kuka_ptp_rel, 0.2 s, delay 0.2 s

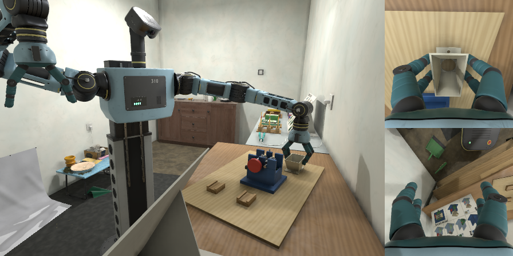R joints 26 108 5 115 -60 109 117, 330 -383 356, 0 0 -100, 0 100 0, 112, tips 19 -66 131, 19 66 131, -19 66 131, -19 -66 131. L joints 78 49 -86 43 -92 80 7, 570 491 53, 0 0 -100, 98 22 0, 53, tips 19 34 131, 19 -35 131, -19 -35 132, -19 34 131. Torso joints 682. Base. Camera 1002 -423 416, -77 59 -24, 61 79 0

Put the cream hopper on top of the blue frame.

R: PTP_REL {A1 0.14, A2 -0.05, A3 -0.09, A4 0.03, A5 -0.02, A6 0.05, A7 0.01}
L: PTP_REL {A1 1.56, A2 1.02, A3 0.09, A4 1.69, A5 -0.28, A6 1.68, A7 0.69}
L: GRIP(34.6)
L: SET_thumb({thumb_x -0.1, thumb_y -2.3, thumb_z -0.5})
L: SET_index({index_x 0.0, index_y 3.3, index_z -0.9})
L: SET_middle({middle_x 0.0, middle_y 3.6, middle_z -1.0})
L: SET_ring({ring_x 0.0, ring_y -3.3, ring_z -1.0})
